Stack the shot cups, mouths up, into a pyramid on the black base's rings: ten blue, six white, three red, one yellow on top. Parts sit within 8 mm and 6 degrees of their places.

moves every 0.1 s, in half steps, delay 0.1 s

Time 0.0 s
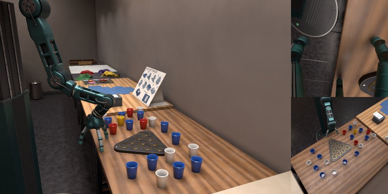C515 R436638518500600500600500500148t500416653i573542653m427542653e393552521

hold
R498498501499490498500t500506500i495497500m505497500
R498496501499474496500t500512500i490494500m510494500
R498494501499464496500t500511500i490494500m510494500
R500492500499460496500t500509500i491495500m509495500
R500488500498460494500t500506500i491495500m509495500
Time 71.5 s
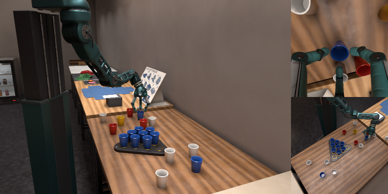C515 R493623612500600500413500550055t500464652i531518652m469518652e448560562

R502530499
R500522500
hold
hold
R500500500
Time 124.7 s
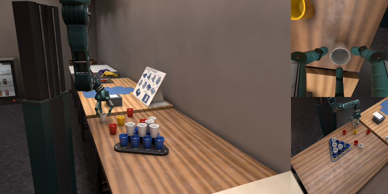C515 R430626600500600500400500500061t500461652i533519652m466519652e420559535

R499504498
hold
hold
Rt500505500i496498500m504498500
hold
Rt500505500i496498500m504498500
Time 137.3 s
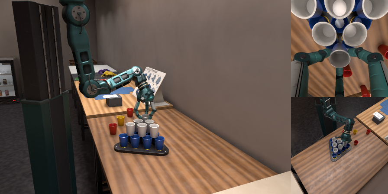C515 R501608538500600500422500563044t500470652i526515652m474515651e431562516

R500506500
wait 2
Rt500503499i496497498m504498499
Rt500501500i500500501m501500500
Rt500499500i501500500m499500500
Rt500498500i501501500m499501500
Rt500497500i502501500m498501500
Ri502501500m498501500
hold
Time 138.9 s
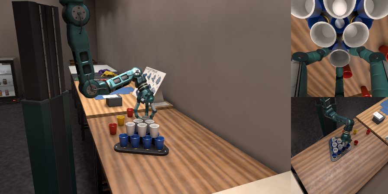C515 R501607538500600500422500563052t500465652i530518652m471517652e431562516

R499434517
R497440543
R495474573501498502500
R495512592499496503500m499500501
R494536597
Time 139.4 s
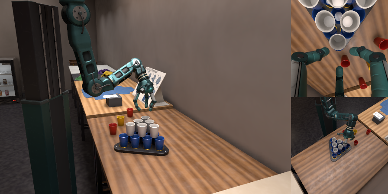C515 R500597548500600500422500562054t500465652i530518652m470517652e437561523

R493550593500500500500
R493556589502502499500
R494562578
R496570564502502499500
R497570543
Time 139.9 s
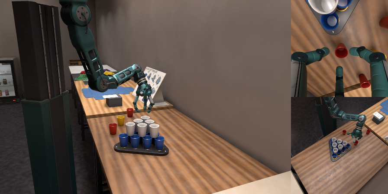C515 R499611570500600499422500562054t500465652i530518652m469518653e442557533

R499558521
R499538504
R499518498
R499504498
hold
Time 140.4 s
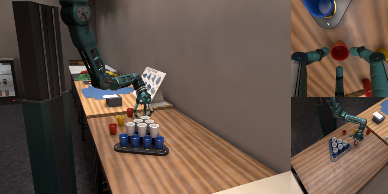C515 R499621575500600500422500563054t500465652i530518652m469518653e443557535

hold
R500516500t500497501i503502500m497501500
R500530500
R500530500t500497500
R500522500
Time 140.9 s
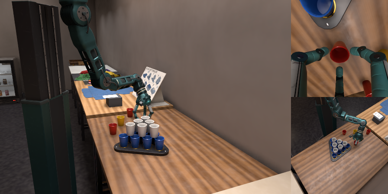C515 R499625575500600500422500563059t500462653i533519653m467519653e443556536

hold
hold
hold
hold
Rt500502500i497499500m503498500
Rt500505500i496497500m505497500
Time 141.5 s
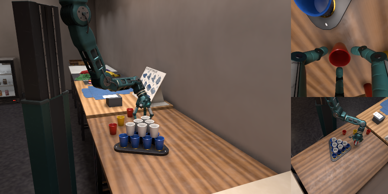C515 R499627575500600500422500563060t500461652i533519653m467519653e443556536

hold
Rt500504500i496497500m505497500
Rt500504500i496497500m504498500
Rt500501500i498499500m502499499
Rt500505499i494496498m507496498
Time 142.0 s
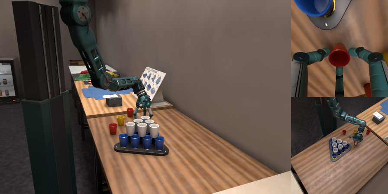C515 R498627575500600500422500563047t500467652i528516653m473515653e443556536

Rt500508498i490494496m510494496
R502498499
R502482499
R501462497
R500434494
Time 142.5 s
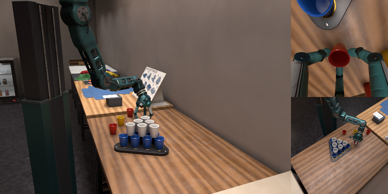C515 R499624575500600500422500563044t500469652i526515652m475514652e443557535

R500414487
R502402474
R503406459499498503500
R507414439499496503500
R509424425
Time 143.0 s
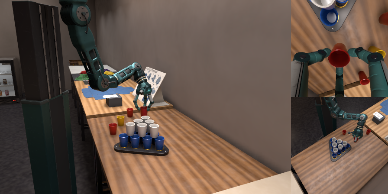C515 R500601566500600501421500562044t500469652i526515652m475514652e441558531

R509440411500498500500
R510452404
R510466398
R512474395
R512482395
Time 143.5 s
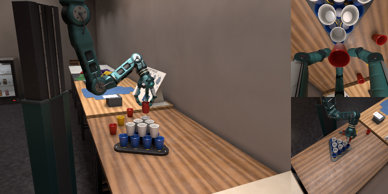C515 R502589542500600501421499561044t500469652i526515652m475514652e438561521

R512486395498502501500
R512492395497504499500
R510500402497504499500
R507512426
R505518452
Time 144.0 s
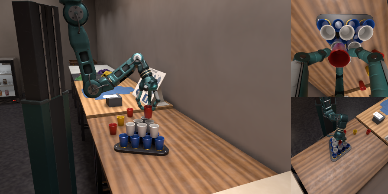C515 R505588517500600501422500563044t500469652i526515652m475514652e435562514

R503514476
R500506494i492495497m508495497
hold
R501500502500502500500
R500500500
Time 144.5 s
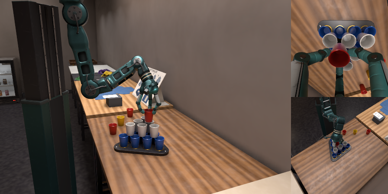C515 R505590514500600500422500563044t500469652i526515652m475514652e434562513

hold
R500502500t500507497i493494497
R500512500i493494497
R498522501i493494497
R498522501t500507498i493494498
R500512500i493494498
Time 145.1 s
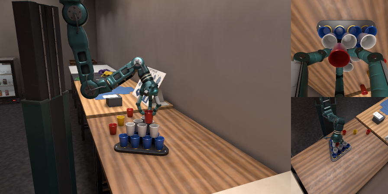C515 R505593514500600500423500563043t500469652i526515652m475514652e432562513

R500506500i493494498
Ri492494497
R500500500i492494497
Ri493494497
Rt500505498i494495498m506496498
Rt500502499i498498499m502499499
Rt500499500i501500500m499500500
Rt500499500i501501500m499501500
Rt500498500i502501500m499501500
Rt500498500i502501500m498501500
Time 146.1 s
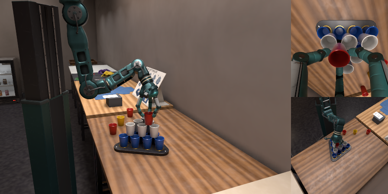C515 R505594514500600500423500563049t500466652i529516652m473516652e432562513

Rt500498500
Rt500499500i502501500m497502500
hold
R500496500
R500490500t500499500m498501500
R500476500
R498462501
R490442509i501500500
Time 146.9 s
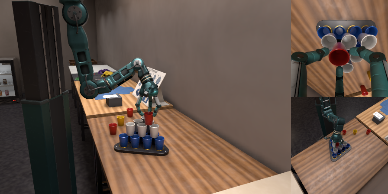C515 R505591514500600500423500563054t500464652i530518652m469518652e434562513

R475434521
R450468540
R430512555
R418546563501498502500
R419554562500494500500
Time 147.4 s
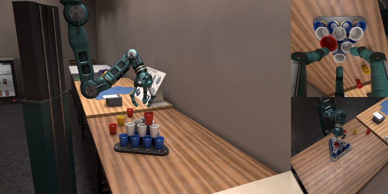C515 R494585523500600500423500563055t500464652i531518652m469518652e426563513

R423560559500492500500
R426564558501490502500
R426566558501486502500
R426566558503484501500
R426566558503480501500
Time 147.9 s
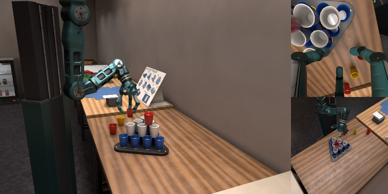C515 R474600538501600499417501556055t500464652i531518652m469518652e415562502

R426566558503478501500
R428568557501478502500
R433566554503478501500
R447558543503482503500
R463544529501488504500
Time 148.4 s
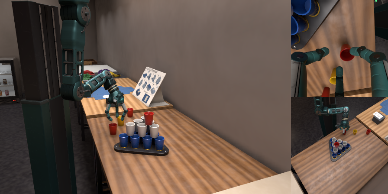C515 R457617552501600499408501539055t500464652i531518652m469518652e418561497

R482526514
hold
hold
hold
R501516502t500497500i503502500m498501500
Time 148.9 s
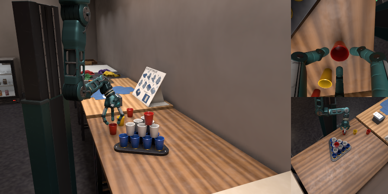C515 R453621555500600500407500536055t500464652i531518652m469518652e419562498

R501530502
R501530502t500498501i502501500m498501500
R500522500
R500512500502498499500
hold
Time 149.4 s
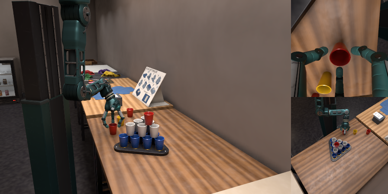C515 R453627555500600500407500536060t500462653i534519652m467519652e419562498

R499500498
hold
Rt500503500i498499500m502499500
Rt500506500i496498500m504498500
hold
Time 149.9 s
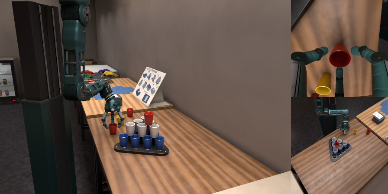C515 R453627555500600500407500536058t500463653i533519652m467519652e419562498

Rt500506500i496498500m504498500
Ri496498500m504498500
Ri496498500m504498500
Rt500504499i496498499m504498499
Rt500507497i492495497m507496497
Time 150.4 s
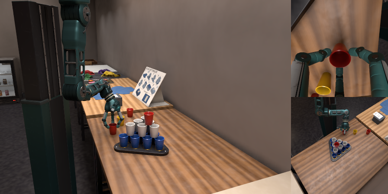C515 R453627555500600500407500536046t500470653i528516653m473516652e419562498

R500496500t500508497i491495497m508495497
R500482500t500506498m507496498
R501462497500502500500t500506498m507496498
R511438490500504500500t500507498i491495497m508495498
R522420478500508500500
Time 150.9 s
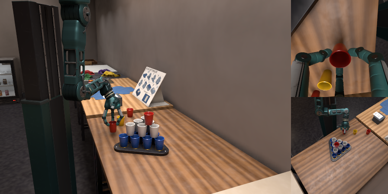C515 R454620554500600501407500537044t500471652i527516652m474515652e418561497

R536416463500512500500
R547422451498516501500
R555430442498518501500t500506498i492495497m507496497
R560434438499520498500i493496498
R563440435499520498500t500505499m506497498
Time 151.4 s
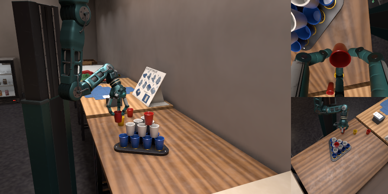C515 R466601542500600501413499549044t500471652i527516652m474515652e413561498

R564446433497520499500
R568450431497518499500
R570454431497514499500
R572464430497512499500t500505498i494496498m505497498
R566478432498508501500t500504498i495497498
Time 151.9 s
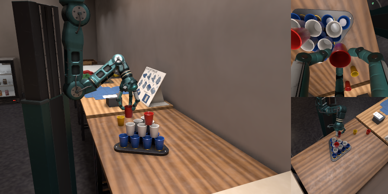C515 R483588524500600501421499561044t500471652i527516652m474515652e417562508

R548500448m504498499
R530520469499502498500
R513520487t500506498i492495497m507496497
Rt500507498i491495497m508496497
hold
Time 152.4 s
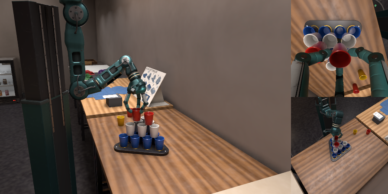C515 R490590516500600501422499563044t500471652i527516652m474515652e420563510

hold
R504514501
R504524501
R502524499
R500514500
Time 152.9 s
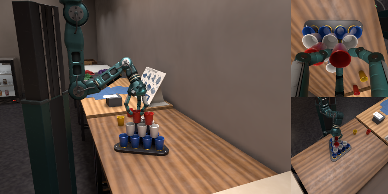C515 R490594517500600500422500563043t500471652i527516652m474515652e419563510

hold
R500502500
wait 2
Rt500503499i495497499m504498499
Rt500499500i499500500m501500500
Ri501500500m499500500
Rt500498500i502501500m499501500
Rt500498500i502501500m498501500
Rt500497500i502501500m498501500
Rm498501500
Rt500497500
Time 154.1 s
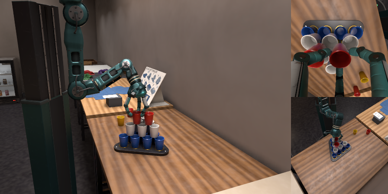C515 R490595517500600500422500563051t500467652i530517652m471517652e418563510

R500498500m499501500
R500494500t500498500
R500482500
R500470500
R501454508500496500500
R499440521500490500500
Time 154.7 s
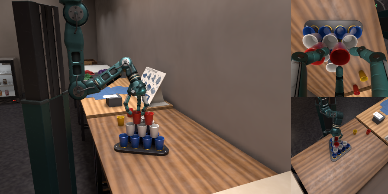C515 R490590517500600500422500563054t500464652i530518652m470517652e421563511

R494450544498482501500
R491480568498472501500
R488508586501464502500
R486520593503462501500
R485526595503462501500
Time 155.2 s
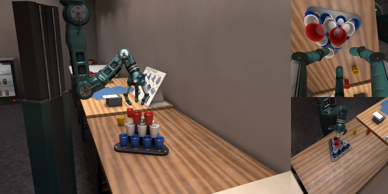C515 R488584532500600500410500544054t500464652i530518652m470517652e425563512

R486528597500462500500
R487532601500462500500
R486534604502464499500
R484534606503466501500
R485536608503466501500
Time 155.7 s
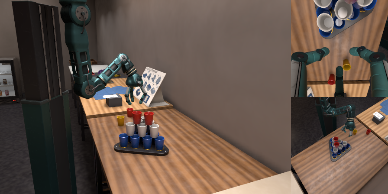C515 R484592557500600499401500513054t500464652i530518652m470517652e427562517

R485536608503468501500
R484538606502472499500
R484538606502474499500
R484538606502476499500
R487538607503478501500
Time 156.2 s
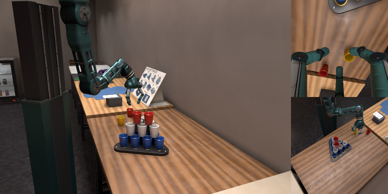C515 R480601585500600499401500486054t500464652i530518652m470517652e432560529

R486540606503480501500
R486540606503482501500
R486542604504484499500
R488544603504484499500
R488548599502486499500
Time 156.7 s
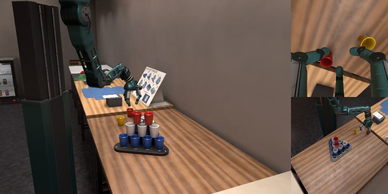C515 R476611612500600499405500470054t500464652i530518652m470517652e436554547

R490546583502490499500
R492542559502494499500
R496532533502496499500
hold
hold
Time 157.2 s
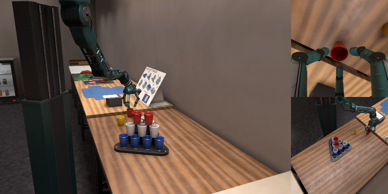C515 R474621628500600499407500463054t500464652i531518652m470517652e438545561

hold
hold
R500516500t500497500i503502500m497502500
R500530500
R500532500
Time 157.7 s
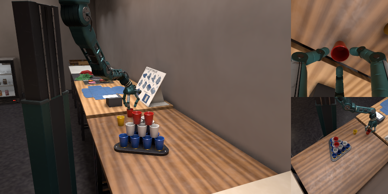C515 R474623627500600500407500463057t500463652i532518652m468518652e439544562

R500522500
R500512500
hold
hold
hold
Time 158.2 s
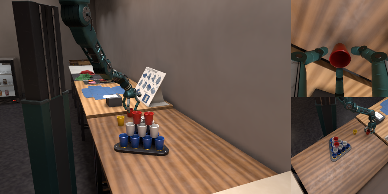C515 R474627628500600500407500463060t500462652i534519652m467519652e439542564

R500500500501500502500t500504500i496498500m504498500
hold
Rt500504500
Rt500504500i496498500m503498500
Rt500504500i496498500m503498500
Rt500504500i496498500m503498500
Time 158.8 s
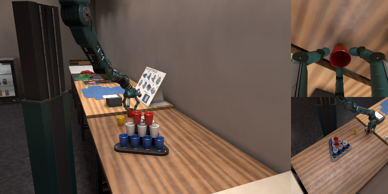C515 R474627628499600500407500463050t500467652i529517652m471517652e439542564

Rm503498500
Rt500505499i493496498m507496498
Rt500507498i491495497m509495497
hold
R499490498t500508498i490494497m509495497
R499472498
R504452488500502500500
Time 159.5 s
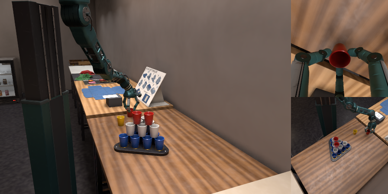C515 R474626627500600500407500463043t500470652i526515652m474515652e439544562

R510434467500506500500t500506498i491495497
R515430442500512500500t500505498i493496497m507496498
R519434422500516500500i494496498m506497498
R523442410500518500500t500504498i494497498
R525450403498520501500t500505498i493496498m507496498
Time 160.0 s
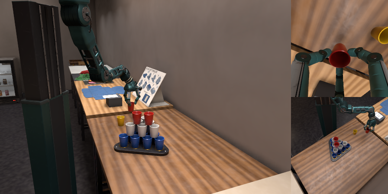C515 R477610615500600501404500471044t500470652i526515652m473515652e436554546

R526456401498522501500t500506498i492495497m508495497
R526460399498524501500t500507498i491495497m509495497
R527464396498528501500
R527466396498528501500i490494497
R529466396498530501500t500507498m509495497
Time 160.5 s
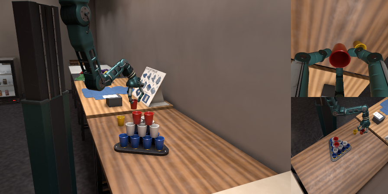C515 R484599590500600501400500492044t500470652i526515652m474515652e434559531

R529468396498532501500
R529470396497534499500
R527472396497536499500
R528474398498536501500
R528476398498538501500i491495496
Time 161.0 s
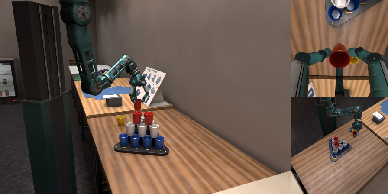C515 R491591563500600501402500521043t500470652i526515652m474515652e433561522

R526480401498538501500
R526484405498538501500
R524488408498536501500
R524494412497536499500
R519506424497532499500
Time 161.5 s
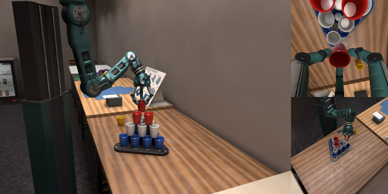C515 R497587539499600501414499551043t500470652i526515652m474515652e433562517

R515520444498522501500
R508522468498512501500
R504512486
R501504497
hold
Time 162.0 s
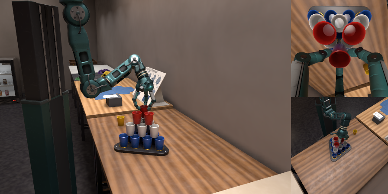C515 R500590528500600501422499563043t500470652i526515652m474515652e432562515

hold
R500512500
R502524499
R500524500500502500500
R500514500
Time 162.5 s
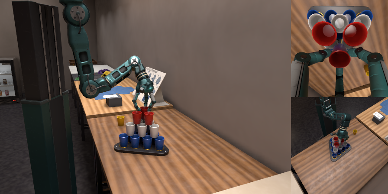C515 R500594529500600500422500563043t500470652i526515652m474515652e431562515

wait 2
R500502500t500505499i493496498m507496498
Rt500502499i498499499m502499499
Rt500499500i501500500m499500500
Rt500499500i501501500m499501500
Rt500498500i501501500m498501500
Rt500497500i502501500m498501500
